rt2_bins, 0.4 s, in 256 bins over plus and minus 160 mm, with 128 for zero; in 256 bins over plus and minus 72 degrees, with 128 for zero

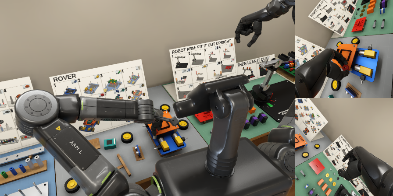R 461 -350 409, 0 0 -100, 91 42 1, 17, tips 15 24 124, 15 69 126, 6 44 74, -10 40 66, -21 40 59. L 380 41 103, 0 1 -100, -79 62 0, 17, tips 15 -29 125, 24 -61 125, 6 -63 126, -10 -43 56, -22 -42 51. Base. Camera -156 249 758, 73 -23 -64, -30 -95 0

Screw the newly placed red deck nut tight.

0 128 128 128 128 128 128 207 128 128 128 128 128 128 128 128 128 128 128 128 128 128 128 128 129 128 128 128 87 249 128 128 128 128 128 128 128 128 128 128 128 128 128 128 128 128 128 128
